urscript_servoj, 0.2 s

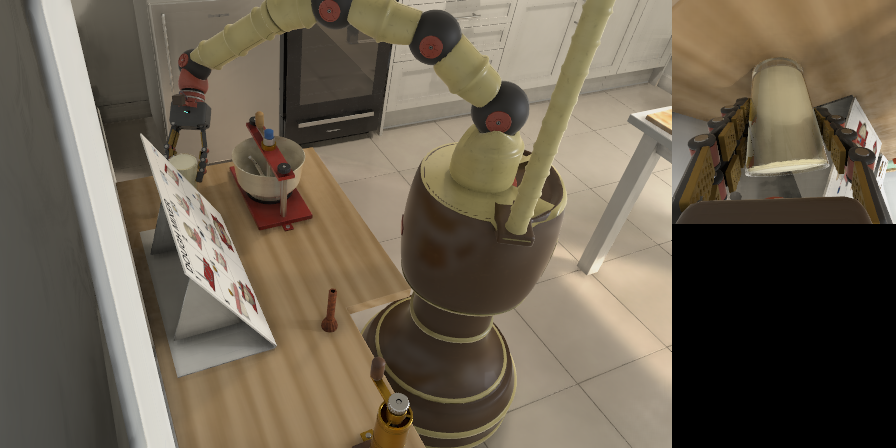R joints 10 52 18 57 46 73 60, 767 67 61, -5 71 -70, -100 1 8, 63. Torso joints 148. Base. Camera 344 1164 912, 3 -75 -66, -99 -10 7
servoj([0.1716, 0.9055, 0.3112, 0.9960, 0.8058, 1.2770, 1.0498])
rq_move(134)
set_torso([0.148])
set_base([0.000, 0.000, 0.0000])

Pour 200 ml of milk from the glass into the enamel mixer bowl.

servoj([0.1710, 0.8986, 0.3083, 0.9985, 0.8024, 1.2837, 1.0583])
rq_move(153)
